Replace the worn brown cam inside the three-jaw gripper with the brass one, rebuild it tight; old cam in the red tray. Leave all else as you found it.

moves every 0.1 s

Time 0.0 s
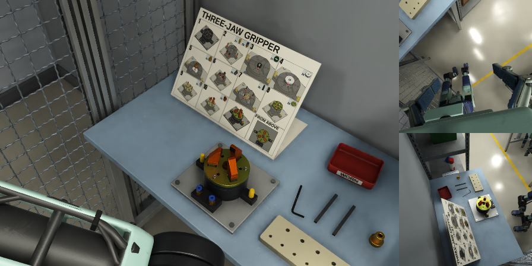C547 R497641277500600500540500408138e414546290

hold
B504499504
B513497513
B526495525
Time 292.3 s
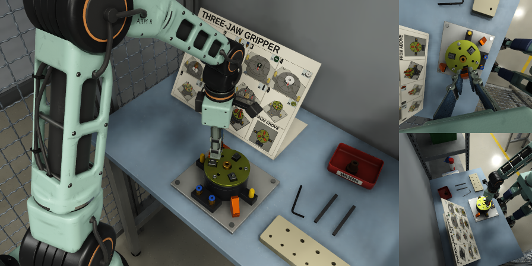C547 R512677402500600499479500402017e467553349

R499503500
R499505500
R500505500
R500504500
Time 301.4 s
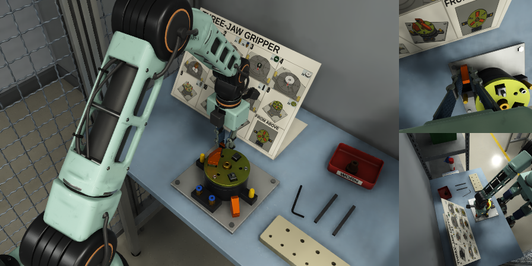C547 R519702424500600500573500432017e484572371

R500457499
R500447500
R501448497
R503458490500499500500
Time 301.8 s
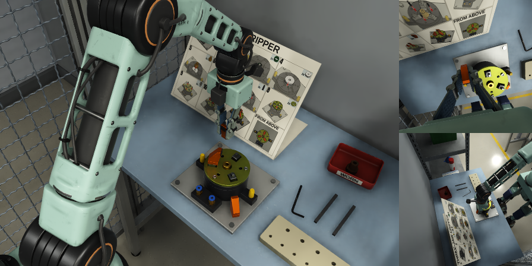C547 R519682424500600500573500432017e479563363

R507473478
R510486466
R511496463
R510501468
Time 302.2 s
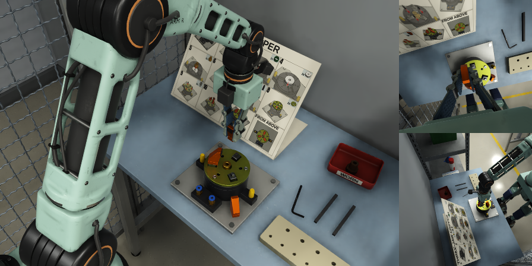C547 R523674411500600501574500433017e477557352

R506507480
R502509491
R500507497
hold
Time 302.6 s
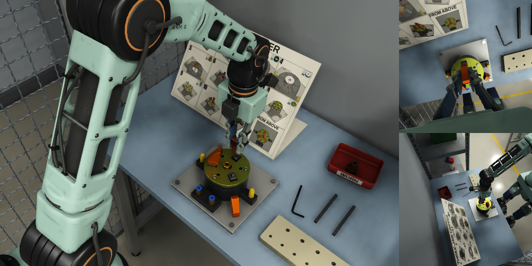C547 R525677405500600500574500433017e478556351

hold
hold
R500501501
R500503501
R500504500
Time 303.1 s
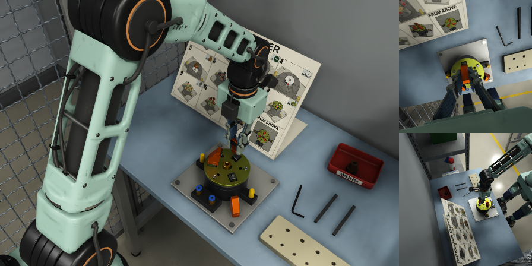C547 R525678406500600500574500433017e478556351

R500504500
R500504500
R499504500
R500505500
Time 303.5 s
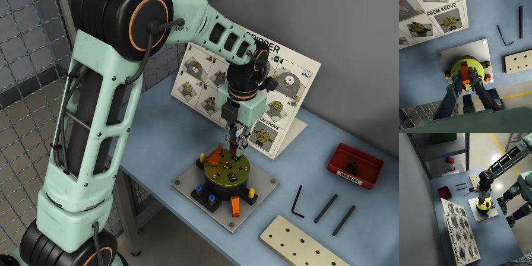C547 R524680406500600500574500433017e478557352

R500505500
R501504500
R500502500
R500502500
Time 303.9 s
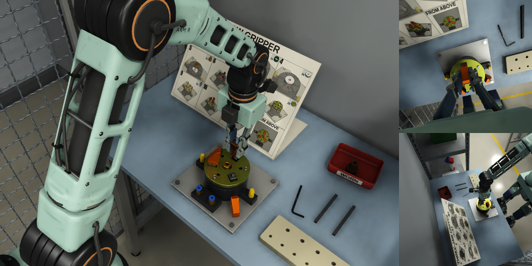C547 R525681406500600500574500433017e479557353

R499502500
hold
R500501500
R501503500
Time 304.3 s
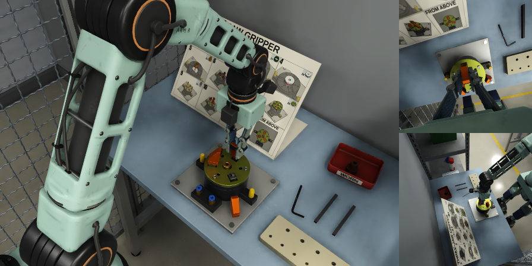C547 R525682406500600500574500433017e479558353

R500504500
R500504500
R500503500
R500502500
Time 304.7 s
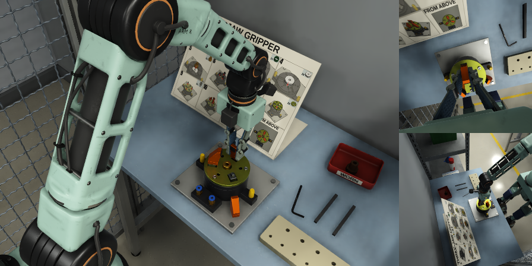C547 R525684406500600500574500433017e480558354

R500502500
R500503500
R499504500
R500504500
hold
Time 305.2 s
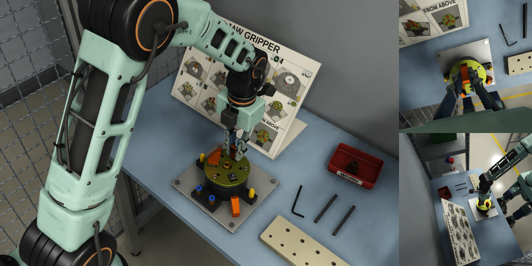C547 R525684406500600500574500433017e480558354

R500500500
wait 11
R500499500
hold
hold
R500500500
hold
hold
hold
hold
hold
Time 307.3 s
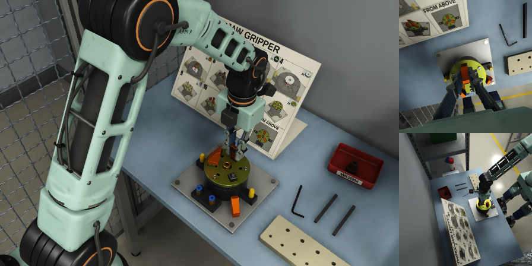C547 R524684406500600500574500433017e480558354

R499500500500500500515
hold
hold
hold
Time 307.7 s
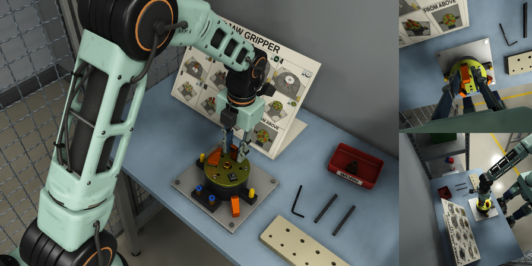C547 R524684406500600500574500433032e480558354

hold
hold
R500496499
R500485499
R500475499
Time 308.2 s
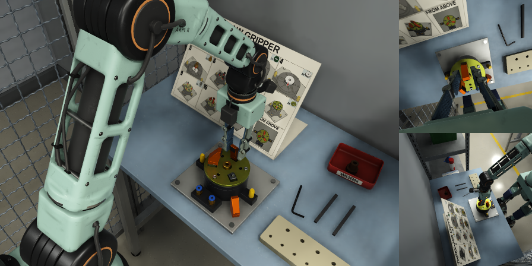C547 R524680406500600500574500433032e479557353

R500468500500499500500
R500469497500496500500
R500477490500490500500
R500486480499481500500
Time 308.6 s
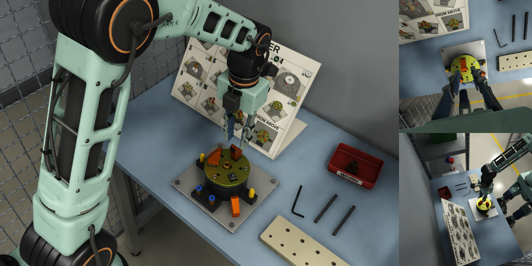C547 R524668402501600500581500441032e475553346

R501494468499469500500
R501498460500461501500
R501499458500460501500
R501502463499464500500
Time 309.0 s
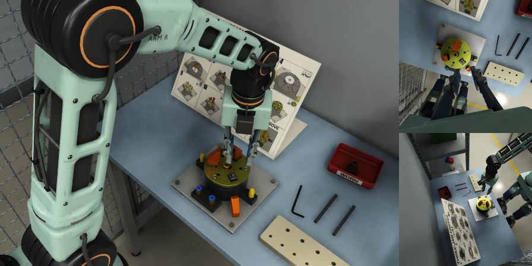C547 R524667386500600500600500493032e472549335

R500509471499471500500
R500519480499480500500
R500530488500489500500
R500537495500495500500
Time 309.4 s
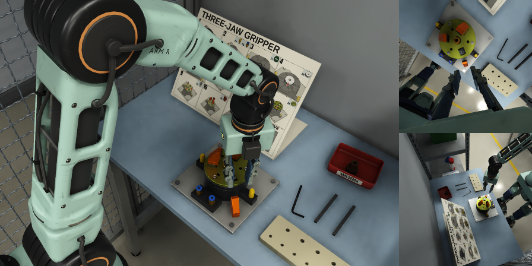C547 R524677378500600500598500519032e473549333

R499538499
R498533500
R498524500
R499514500
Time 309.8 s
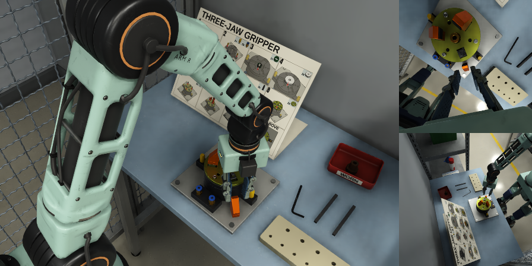C547 R524690378500600500598500520032e481553340

R500506500
hold
hold
R500511501
